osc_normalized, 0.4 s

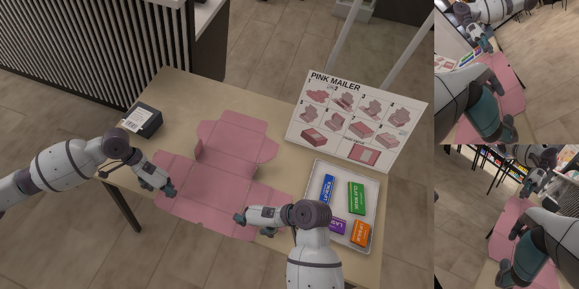R 634 -231 29, -1 9 -100, -3 100 9, 29, tips 24 24 133, 25 93 136, 9 54 93. L 623 119 27, 0 -9 -100, -3 100 -9, 30, tips 24 -24 133, 24 -93 135, 8 -54 93. Base. Camera 290 -219 993, 52 20 -83, 40 -92 3

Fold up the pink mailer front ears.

[-0.006, 0.001, -0.150, 0.000, 0.000, 0.000, 0.51, 0.000, 0.000, 0.000, 0.000, 0.000, 0.000, 0.000, 0.000, 0.000, -0.003, -0.034, -0.142, 0.000, 0.000, 0.000, 0.49, 0.000, 0.000, 0.000, 0.000, 0.000, 0.000, 0.000, 0.000, 0.000, 0.000, 0.000, 0.000]
